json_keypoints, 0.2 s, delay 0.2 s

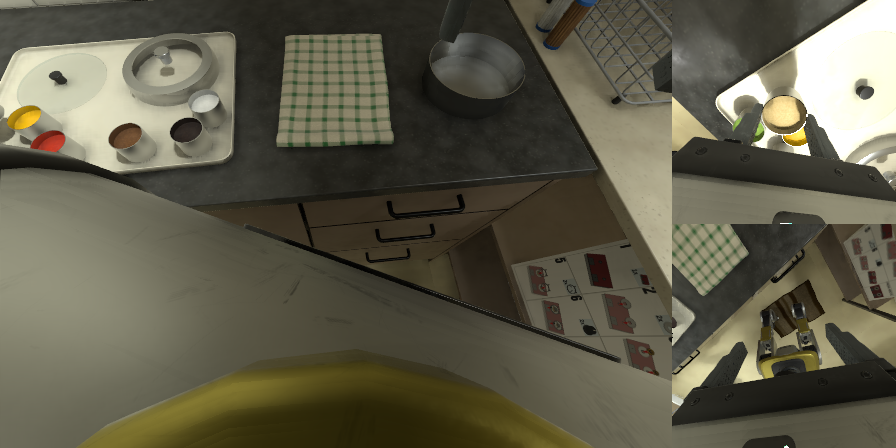R 275 -49 1180, 0 0 -100, 0 -100 0, 110. L 204 745 950, 0 0 -100, 96 -27 0, 58. Base. Head 20 69. Camera 92 19 1273, 34 12 -93, 34 -94 0
{"right": {"points": [275.4, -49.4, 1300.4, 275.4, 15.6, 1180.4, 275.3, -114.4, 1180.5]}, "left": {"points": [204.2, 744.8, 1070.0, 241.9, 734.4, 950.0, 166.9, 755.0, 949.9]}, "base": [0.0, 0.0, 0.000], "head": [0.351, 1.200]}

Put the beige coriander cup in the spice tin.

{"right": {"points": [275.4, -49.5, 1300.4, 275.4, 15.5, 1180.4, 275.4, -114.5, 1180.4]}, "left": {"points": [235.2, 700.7, 1107.2, 269.8, 685.7, 987.3, 201.0, 714.9, 987.1]}}
